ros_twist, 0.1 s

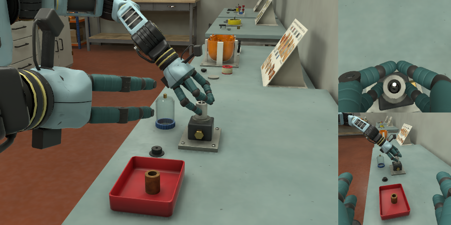R 572 -168 264, -2 97 -24, 100 2 -1, 112, tips 19 -66 131, 19 66 131, -19 66 131, -19 -66 131. L 585 277 105, 70 1 -71, 2 -100 0, 0, tips 18 10 128, 19 -5 126, -19 -21 130, -19 20 131. Base. Camera 834 -560 410, -36 86 -35, 92 38 0

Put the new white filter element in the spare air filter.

right_twist: {linear: {x: 0.000, y: 0.000, z: 0.000}, angular: {x: 0.00, y: 0.00, z: 0.00}}
right_gripper: {position: 0.112}
right_thumb: {thumb_x: 0.000, thumb_y: 0.000, thumb_z: 0.000}
right_index: {index_x: 0.000, index_y: 0.000, index_z: 0.000}
right_middle: {middle_x: 0.000, middle_y: 0.000, middle_z: 0.000}
right_ring: {ring_x: 0.000, ring_y: 0.000, ring_z: 0.000}
left_twist: {linear: {x: -0.001, y: -0.002, z: 0.004}, angular: {x: 0.01, y: 0.00, z: 0.09}}
left_gripper: {position: 0.000}
left_thumb: {thumb_x: 0.000, thumb_y: 0.030, thumb_z: -0.001}
left_index: {index_x: 0.000, index_y: -0.029, index_z: 0.003}
left_middle: {middle_x: 0.000, middle_y: -0.019, middle_z: 0.006}
left_ring: {ring_x: 0.000, ring_y: 0.030, ring_z: 0.006}
cmd_vel: {linear: {x: 0.000, y: 0.000}, angular: {z: 0.00}}
